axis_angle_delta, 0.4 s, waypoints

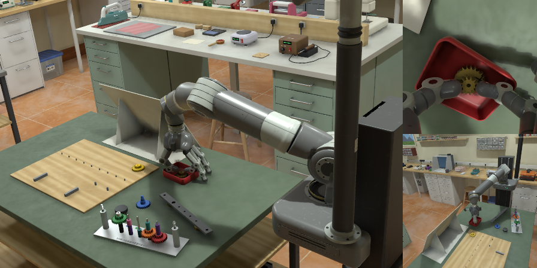R 727 -61 23, -1 0 -100, -89 -45 1, 19, tips 0 -24 159, 30 97 175, 0 19 160, -30 97 175. Base. Camera -591 1182 1042, 63 -65 -43, -74 -66 -8

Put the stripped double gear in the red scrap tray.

gripper: 2.9; thumb: 0.0 -0.5 0.0; index: 0.0 0.0 -0.1; middle: 0.0 0.6 0.0; ring: 0.0 0.2 -0.1
base: 0.0 0.0 0.0
